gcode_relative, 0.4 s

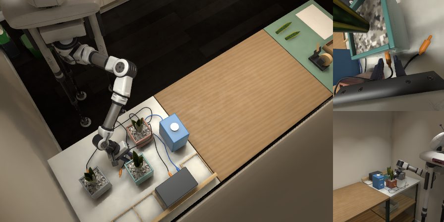R 825 148 49, 32 51 -80, 27 -86 -44, 27. Base. Camera 1221 162 1465, -39 16 -91, 31 95 4

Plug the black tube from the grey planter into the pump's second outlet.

G91 G1 X-7.8 Y-12.3 Z18.3
